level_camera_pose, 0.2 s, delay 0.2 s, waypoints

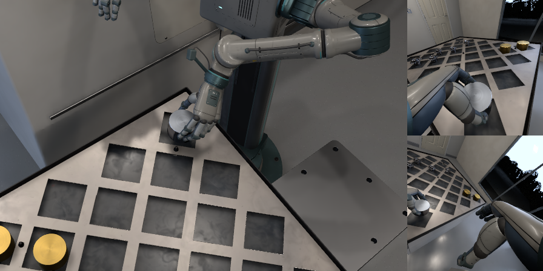R -149 856 983, 0 100 0, -44 0 -90, 93, tips 15 -10 122, 21 103 119, 4 105 123, -13 105 119, -28 101 98. L -2 1105 809, -57 82 2, -8 -8 99, 68, tips 11 -5 123, 20 -88 123, 3 -89 123, -13 -84 120, -28 -83 106. Camera 1195, 4 82 57, 100 -5 0
R463714496500600500456500410093t500500500i500500500m500500500r500500500l500500500 L500776452443582502492492599068t500500500i500500500m500500500r500500500l500500500

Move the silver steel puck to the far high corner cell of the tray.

L502778456444583502492492599053t506462491i500523499m501511499r501506499l500499500
